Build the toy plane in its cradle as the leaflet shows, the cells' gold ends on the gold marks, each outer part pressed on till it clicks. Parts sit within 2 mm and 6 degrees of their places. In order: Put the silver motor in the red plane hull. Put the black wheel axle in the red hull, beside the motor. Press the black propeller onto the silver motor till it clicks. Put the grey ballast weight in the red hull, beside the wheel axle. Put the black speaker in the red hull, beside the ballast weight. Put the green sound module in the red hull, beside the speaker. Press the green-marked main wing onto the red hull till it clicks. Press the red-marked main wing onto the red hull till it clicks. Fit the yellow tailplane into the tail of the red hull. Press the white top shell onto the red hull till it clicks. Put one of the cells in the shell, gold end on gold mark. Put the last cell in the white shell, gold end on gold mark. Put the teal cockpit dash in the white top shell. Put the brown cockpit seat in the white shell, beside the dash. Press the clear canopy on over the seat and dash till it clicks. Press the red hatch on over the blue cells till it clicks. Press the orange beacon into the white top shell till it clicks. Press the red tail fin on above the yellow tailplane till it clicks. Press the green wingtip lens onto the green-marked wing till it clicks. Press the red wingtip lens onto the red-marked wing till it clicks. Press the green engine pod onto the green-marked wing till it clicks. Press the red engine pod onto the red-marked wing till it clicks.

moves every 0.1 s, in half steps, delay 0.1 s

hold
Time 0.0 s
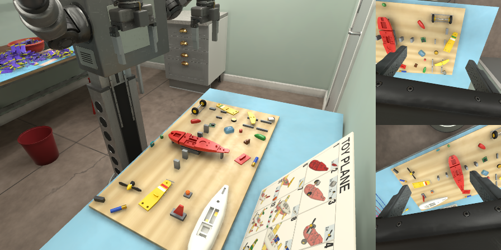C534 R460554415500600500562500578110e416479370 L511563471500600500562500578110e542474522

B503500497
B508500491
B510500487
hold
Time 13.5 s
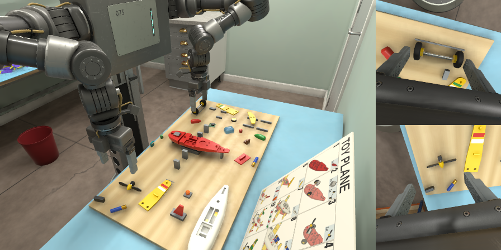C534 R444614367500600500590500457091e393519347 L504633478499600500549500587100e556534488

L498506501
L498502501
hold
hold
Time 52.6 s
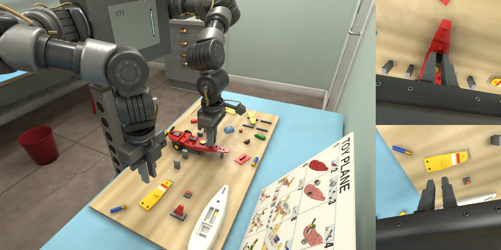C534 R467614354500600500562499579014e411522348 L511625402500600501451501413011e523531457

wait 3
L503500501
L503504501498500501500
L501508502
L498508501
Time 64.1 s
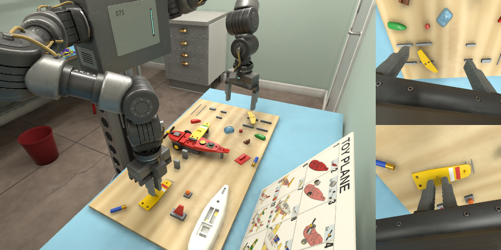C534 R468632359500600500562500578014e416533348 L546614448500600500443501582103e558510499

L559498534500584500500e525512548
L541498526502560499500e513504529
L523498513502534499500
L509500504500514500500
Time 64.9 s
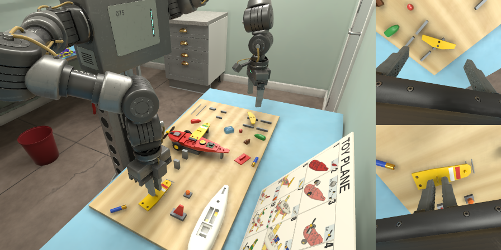C534 R468632359500600500562500578014e416533348 L557613454500600500495500600103e562511507

R498512501
R497518499
R499520498e504504500
R500516500
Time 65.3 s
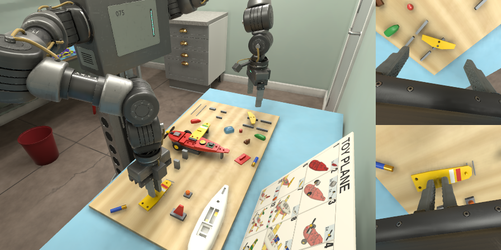C534 R468634359500600500562500578014e416535348 L557613454500600500495500600103e562511507

R501508502
R498504501
hold
hold
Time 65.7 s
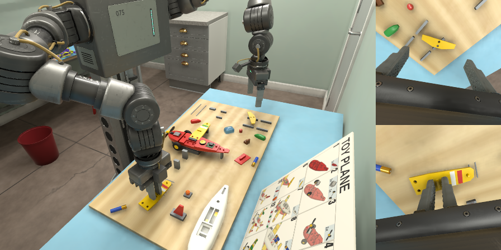C534 R468636359500600500562500578014e417535348 L557613454500600500495500600103e562511507

R500502500500500500486
hold
hold
hold
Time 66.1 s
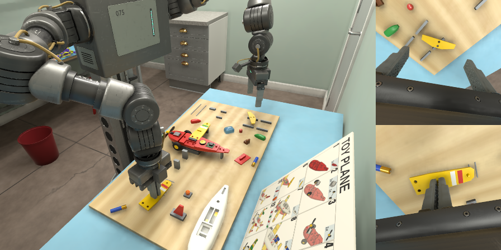C534 R468636359500600500562500578003e417535348 L557613454500600500495500600103e562511507

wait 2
R500494500
R500484500500498500500
R503464505500486500500
R508446514500468500500
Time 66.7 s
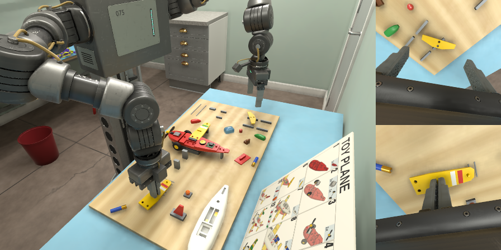C534 R468634359500600500561500579003e416533348 L557613454500600500495500600103e562511507

R516440526500442500500
R521448534501420502500
R521470539501408502500e532466513
R520488542501404502500e537476514
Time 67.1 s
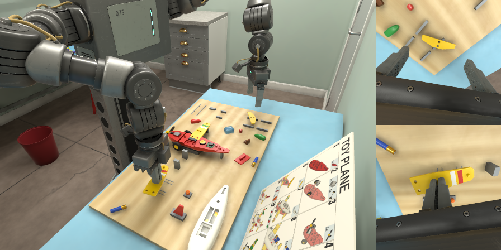C534 R471623364500600500519500598003e420525350 L557613454500600500495500600103e562511507

R520498542500404500500e537484514
R520500542500404500500e537488514
R522500541500406500500e534488513
R522500541500404500500e538490516
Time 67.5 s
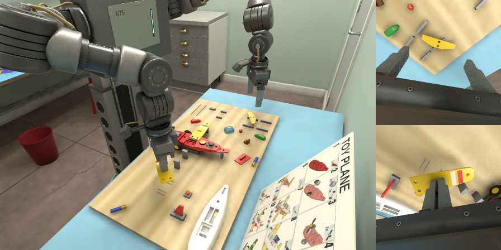C534 R475622373500600500452500588003e428522353 L557613454500600500495500600103e562511507

R520500542500404500500e540486520
R520500542500404500500
R520500542500404500500
R522498541499404498500
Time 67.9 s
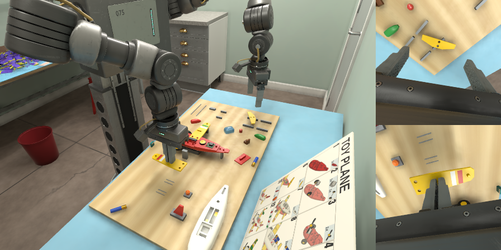C534 R479622382500600499407500536003e436520357 L557613454500600500495500600103e562511507

R522500541499404498500
R522500541500406500500e537488523
R522500541500406500500e539488527
R522498541502404499500e534486525
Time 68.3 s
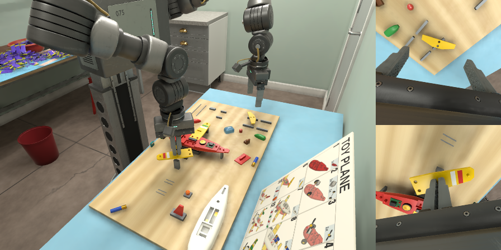C534 R484622390501600499405500469003e444518362 L557613454500600500495500600103e562511507

R519500540500406500500e534488525
R516498534500416500500e532490526
R512498523500442500500e520492516
R508500514502466499500e509496509
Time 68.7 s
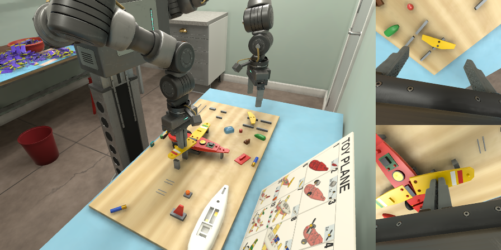C534 R488622398501600500442500418003e450516367 L557613454500600500495500600103e562511507

R503500505502486499500
hold
R500498500500500500500
R498500501
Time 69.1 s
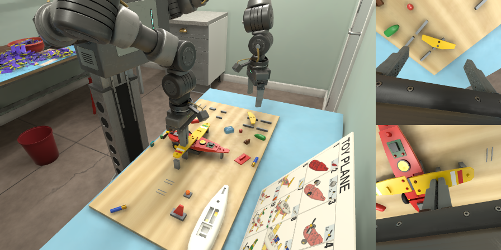C534 R489622399501600501451501413003e450515367 L557613454500600500495500600103e562511507

hold
R498504501498498501500
R500508500
R497512499
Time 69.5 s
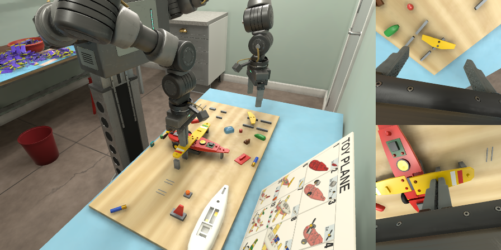C534 R488623399501600500451500413003e451516368 L557613454500600500495500600103e562511507

R497510499501500502500
hold
R500502500
hold
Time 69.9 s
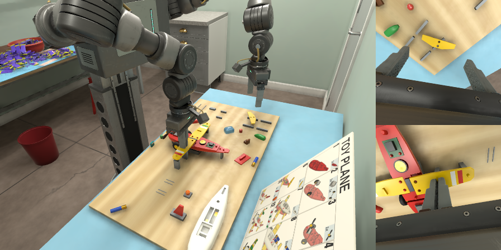C534 R488624399500600500451500413003e451517368 L557613454500600500495500600103e562511507

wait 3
R500500500498502501500
R500506500
R500510500
R500510500
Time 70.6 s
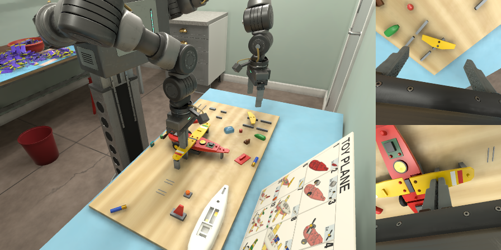C534 R488625399499600499451499413003e452518368 L557613454500600500495500600103e562511507

R500508500
R500508500
R500506500
R500506500
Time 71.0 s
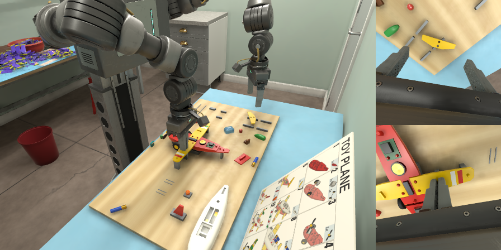C534 R488627399499600500451499413003e452519368 L557613454500600500495500600103e562511507

R500506500
R500506500
hold
hold
R498504501500500500514
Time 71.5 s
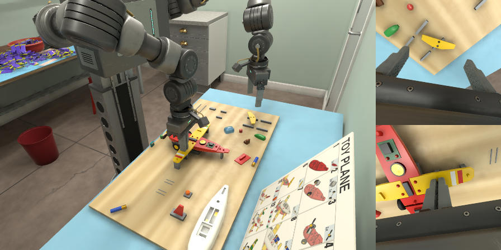C534 R488627399500600500451499413003e452520368 L557613454500600500495500600103e562511507

R498500501500500500508 L500502500
R501478502 L502510499500502500500
R504452500500496500500 L502522499500504500500
R508432480500484500500 L502550499500508500500
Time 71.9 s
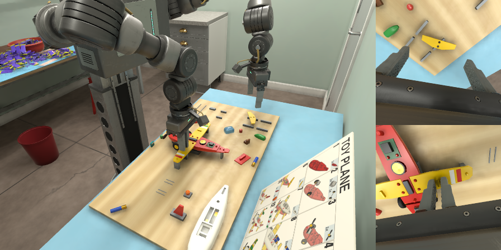C534 R489623399500600500452500413011e451516368 L557615454500600500496500600103e562512506

R510432454500466500540 L500574500500510500500
R517456414500440500540 L500570500500508500500
R526484382500420500540e474478489 L498546501500506500500
R528500365500406500540e486490494 L500522500
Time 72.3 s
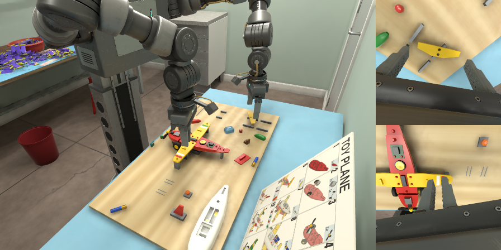C534 R492614383500600500489500401028e444508366 L557628454500600500502500600103e563521503

R529500362500402500540e497496499
R529500362500402500500 L501500502
R528500365499406498500e514522501
R525502369499408498500e517542498
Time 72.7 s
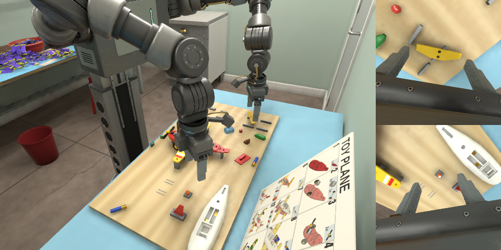C534 R498613354500600500555500417068e446510366 L557629454500600500502500600103e563522503

R522502380499414498500e525556500
R515502413498436501500e525550505
R509502450498462501500e522538507
R506500481497482499500e511518503
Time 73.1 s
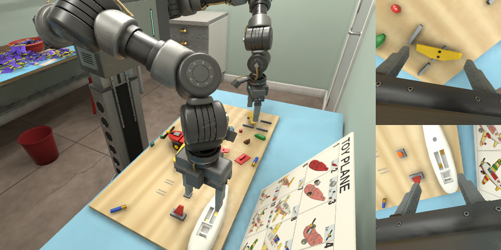C534 R502614335500600501587500450068e450519366 L557629454500600500502500600103e563522503

hold
R500500500500500500500
R500500500
hold
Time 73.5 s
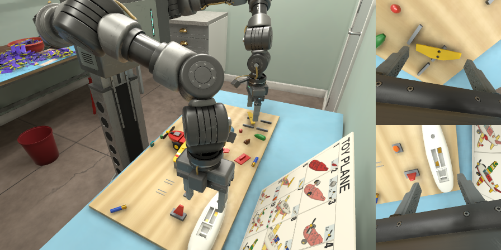C534 R502614334500600500588500453068e451520367 L557629454500600500502500600103e563522503

hold
hold
L498502501499500503503
L498504501
L498508501500498504500
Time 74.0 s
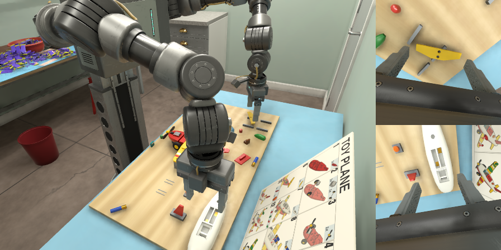C534 R502614334500600500588500453068e451520367 L557630454499600500502500600103e563523503

L499514503
L499522503499500503495
L498524501
L498520501
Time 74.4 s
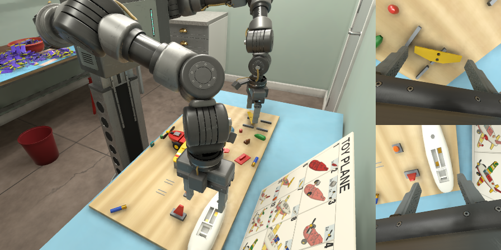C534 R502614334500600500588500453068e451520367 L557633455497600500502500600106e564526503

L499512498
hold
L500502500
L500502500500500500483
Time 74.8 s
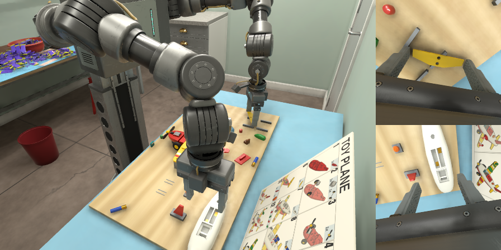C534 R502614334500600500588500453068e451520367 L557635454497600499502501600101e564527503

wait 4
L500500500500500500490
hold
hold
L500494500
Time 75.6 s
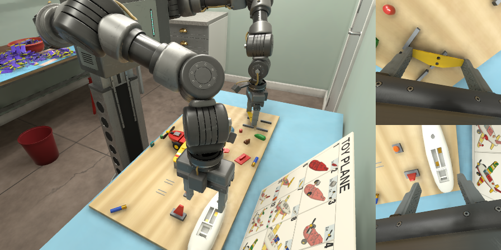C534 R502614334500600500588500453068e451520367 L557635454497600499502501600091e564527503

L499482498500498500500
L494460489500486500500
L488444477500468500500
L475446457502444499500
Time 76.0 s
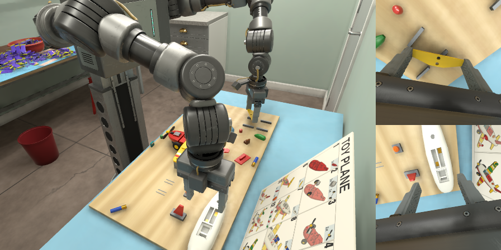C534 R502614334500600500588500453068e451520367 L556628452497600499491501600091e563523503

L464460440502424499500
L459476431502412499500
L458490434500410500500
L456498435500408500500e470518444
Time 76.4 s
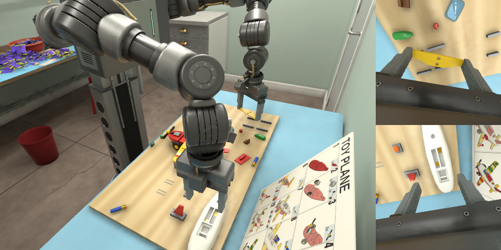C534 R502614334500600500588500453068e451520367 L548622439498600498437500578091e559524494

L454500434499408498500
L454500431501408497500
L454500431502406499500
L456500430500408500500
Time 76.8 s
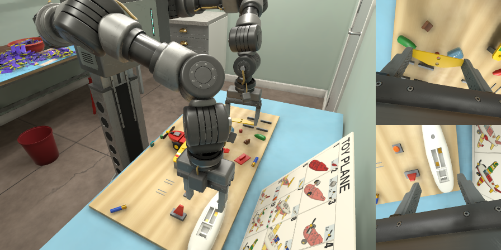C534 R502614334500600500588500453068e451520367 L538622425500600499402500521091e550529481

L456500430500408500500e444510437
L457502432500410500500e437510436
L458500430500408500500e430514437
L455502433500408500500e428516441
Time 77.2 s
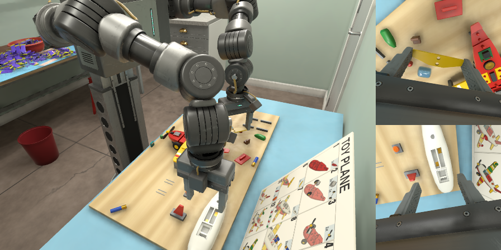C534 R502614334500600500588500453068e451520367 L529623410500600499410500456091e538532467

L459498436500412500500e424514443
Re499502498 L464502445500426500500e426512451
L470504457500442500500e436512464
L484506474500466500500
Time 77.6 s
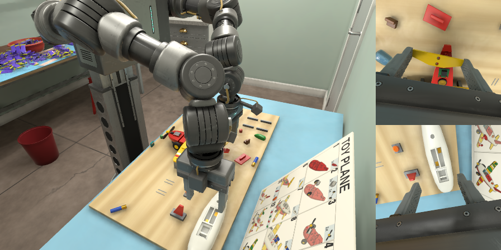C534 R502614334500600500588500452068e451521366 L522623399500600500446500416091e523535457

L496502488
L502504499
L501502502499500498500
hold
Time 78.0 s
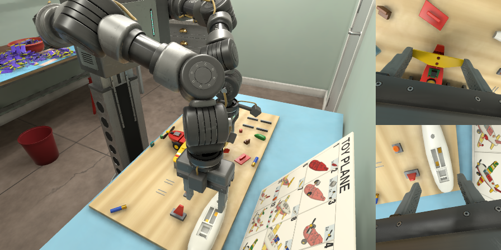C534 R502614334500600500588500453068e451521366 L521624397500600500451500413091e520536456

hold
L500504500
L500510500
L498514501501498502500
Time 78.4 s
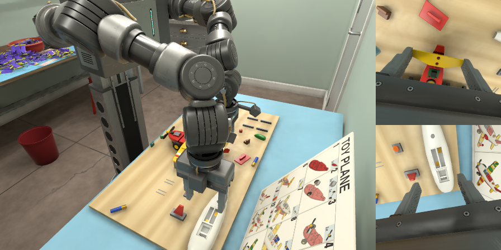C534 R502614334500600500588500453068e451521366 L521625397501600500451500413091e520537456

L497512499
L497506499500500500500
hold
hold
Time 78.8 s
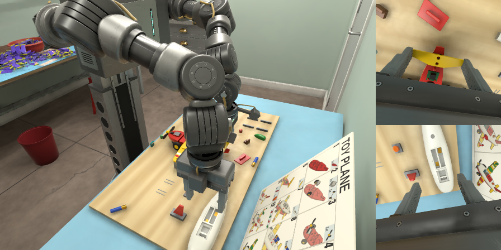C534 R502614334500600500588500453068e451521366 L521626397500600500452500412091e519538455

hold
L501500502
L499500503499500498500
L498504501
L498506501
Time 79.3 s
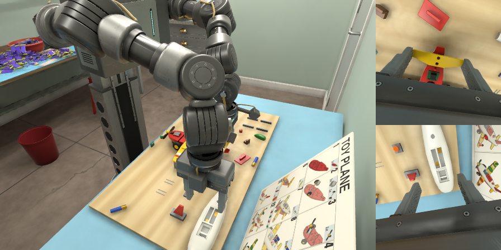C534 R502614334500600500588500453068e451521366 L521627397501600499452500412091e520538456

L501508502
L501508502
L500506500
L500504500
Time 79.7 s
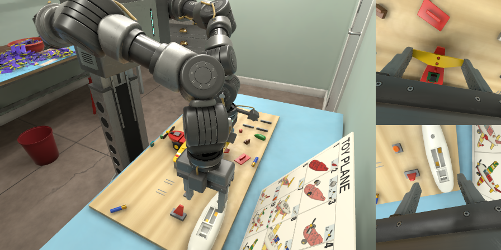C534 R502614334500600500588500453068e451521366 L521628397501600499452500412091e520539456

L500504500
L500506500
L500506500
hold
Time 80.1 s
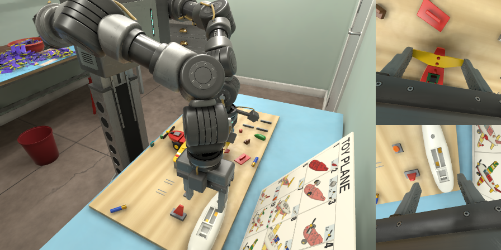C534 R502614334500600500588500453068e451521366 L521629397501600499452500412091e520539455

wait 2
L500504500500502500514
R502504499 L500500500500502500507
R507528501500498500500 L500478500
R512554505500496500500e515554503 L501452506
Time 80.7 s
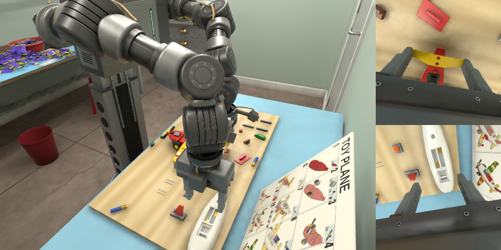C534 R502614334500600500588500453068e451522367 L521628397501600500451500413098e520538456

R516572509498494501500e523572508 L510430522500504500500e541438521
R516568509498494501500 L522428545501510502460e563428541
R511542508 L537450582501520502460e593438568
L548480615501528502460e612462592
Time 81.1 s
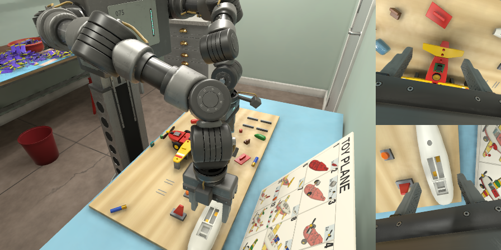C534 R505628335500600500590500456068e456535369 L524615403501600499447500415077e533526464

R503498501 L555496632501532502460e613474605
L556500635501534502469e600476610
L558502634501534502500e588484614
L560504634503534501500e576486616
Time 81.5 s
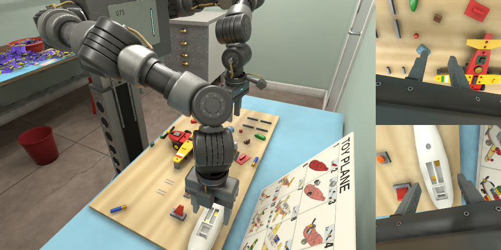C534 R505629336500600500590500456068e456535369 L535614430501600499429500429027e554521487

L561502631503532501500
L557500619503528501500
L539498586503520501500
L522498550501512502500
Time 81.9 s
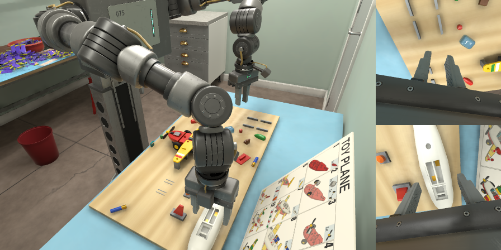C534 R505628336500600499590500456068e456535369 L547614455500600500416500446027e565519509

L509500520
hold
hold
L500500500502500499500
